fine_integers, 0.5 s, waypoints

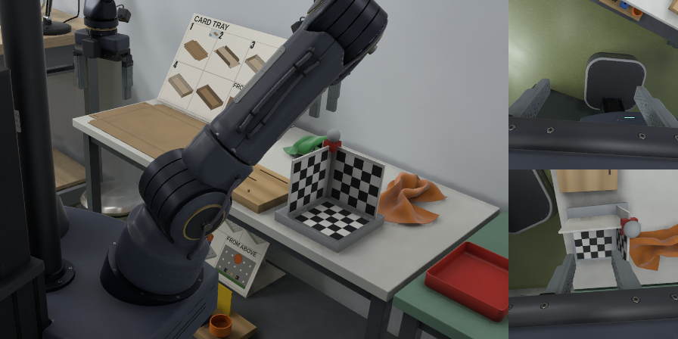R 489 -262 255, 1 -1 -100, 95 -30 1, 46. L 383 204 231, 0 0 -100, 0 -100 0, 110. Camera -617 -612 660, 82 37 -43, 44 -90 7
48940,-26167,25513,25263,18494,-14,4605,38317,20387,23054,-31411,1,36,11000

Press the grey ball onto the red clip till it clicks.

47564,-25867,26082,25304,18535,-81,4605,38387,20394,23032,-31410,1,15,11000
